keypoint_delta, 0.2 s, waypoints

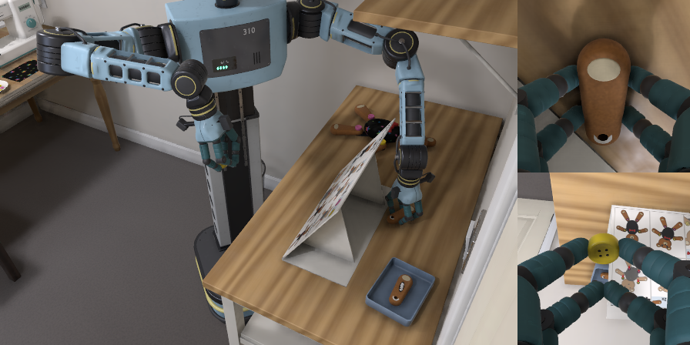R -108 695 853, 28 95 -12, 40 0 92, 17, tips 19 -17 130, 19 17 130, -19 6 127, -19 -6 127. L 379 1015 969, 3 100 1, 41 0 -91, 28, tips 19 22 130, 19 -22 131, -19 -21 131, -19 21 130. Base. Camera 1032, -3 65 76, 100 5 0

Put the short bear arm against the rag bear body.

R500500500506500514494500486t500513495i499481492m500493497r500507497 L502487501494500513506500486t500482493i500530486m500529487r500472487 B500500500
